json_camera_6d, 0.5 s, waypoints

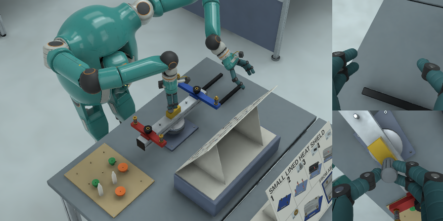R 18 -31 1915, 3 68 73, 25 70 -67, 13, tips 0 -15 144, 12 15 146, -12 15 146. L 372 -147 2135, 68 69 24, -46 66 -59, 90, tips 0 54 146, 12 -53 147, -12 -53 146. Base. Camera 1560, -3 -69 -73
{"right": {"position": [0.018, -0.031, 1.915], "rotation": [0.968, -0.201, 0.150, 0.249, 0.703, -0.666], "gripper": 0.013, "thumb": [0.000, -0.015, 0.144], "index": [0.012, 0.015, 0.146], "middle": [-0.012, 0.015, 0.146]}, "left": {"position": [0.372, -0.147, 2.135], "rotation": [0.570, -0.294, -0.767, -0.457, 0.662, -0.594], "gripper": 0.090, "thumb": [0.000, 0.054, 0.146], "index": [0.012, -0.053, 0.147], "middle": [-0.012, -0.053, 0.146]}, "base": [0.000, 0.000, 0.000]}

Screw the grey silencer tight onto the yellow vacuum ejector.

{"right": {"position": [0.019, -0.031, 1.913], "rotation": [0.706, 0.507, -0.494, -0.708, 0.526, -0.472], "gripper": 0.000, "thumb": [0.000, 0.020, 0.123], "index": [0.012, -0.015, 0.131], "middle": [-0.012, -0.013, 0.132]}, "left": {"position": [0.372, -0.147, 2.135], "rotation": [0.570, -0.294, -0.767, -0.457, 0.662, -0.594], "gripper": 0.090, "thumb": [0.000, 0.054, 0.146], "index": [0.012, -0.053, 0.147], "middle": [-0.012, -0.053, 0.147]}, "base": [0.000, 0.000, -0.001]}
